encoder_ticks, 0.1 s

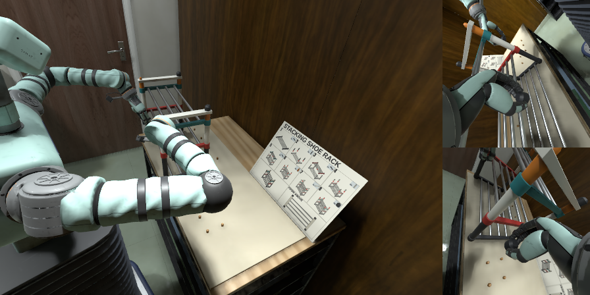R joints 80 50 -69 124 78 -84 88, 434 -33 218, 1 0 -100, 85 53 1, 15, tips 12 26 104, 21 54 105, 5 53 104. L joints 48 84 -42 112 123 -61 -38, 462 269 216, 28 4 -96, -14 99 0, 16, tips 13 -25 104, 21 -54 105, 5 -53 105. Torso joints 279. Base. Camera 88 -644 783, 55 58 -60, 75 -65 7
2963,2622,1259,3458,2934,1090,3045,15,12,26,104,21,54,105,5,53,104,2592,3000,1574,3323,3449,1354,1613,16,13,-25,104,21,-54,105,5,-53,105,279,0,0,2048

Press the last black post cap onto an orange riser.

3019,2659,1300,3447,3045,1109,2952,1,15,46,97,19,43,102,4,46,101,2639,3036,1600,3276,3545,1278,1620,1,15,-44,97,18,-43,101,5,-44,101,279,0,0,2048
